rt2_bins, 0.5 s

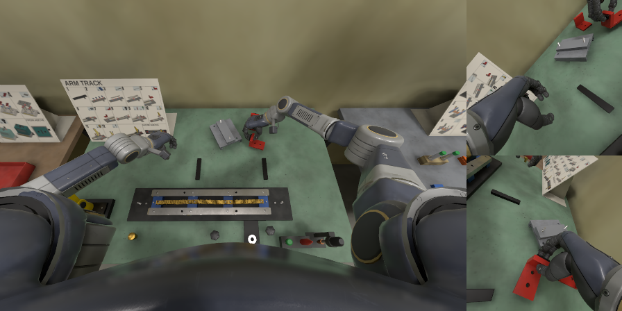R 555 -88 71, -11 4 -99, 33 94 0, 13, tips 15 32 124, 24 59 125, 6 60 125, -10 40 59, -21 40 54. L 442 268 133, 0 0 -100, -97 25 0, 37, tips 15 -21 125, 24 -72 125, 6 -73 125, -10 -40 66, -22 -39 59. Base. Head 0 62. Camera 99 1 746, 47 0 -88, 0 -100 0

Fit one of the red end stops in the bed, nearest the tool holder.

0 126 127 131 128 128 128 255 128 128 128 128 128 128 128 128 128 127 129 127 128 128 127 128 128 128 128 128 128 157 128 128 128 128 128 128 128 128 128 128 128 128 128 128 128 128 128 128 128 128
